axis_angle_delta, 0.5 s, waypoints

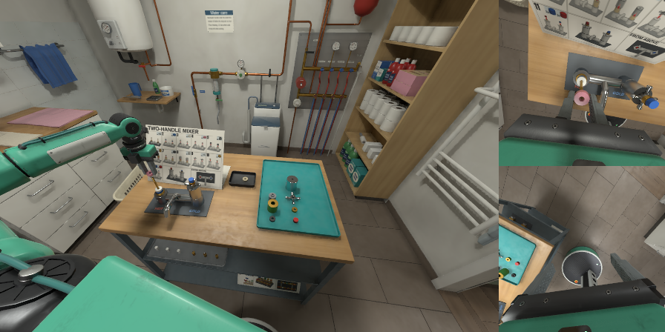R 420 -421 1142, 0 0 -100, -57 -82 0, 110. L 470 595 1013, 0 0 -100, 27 -96 0, 29. Base. Camera 133 30 1478, 71 26 -65, 35 -94 0

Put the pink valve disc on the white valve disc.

right position: 0.0 0.0 0.0
left position: -0.1 0.1 -1.5; rotation: 1.00 -0.01 -0.06 0.1; gripper: 2.3
base: 0.0 0.0 0.0
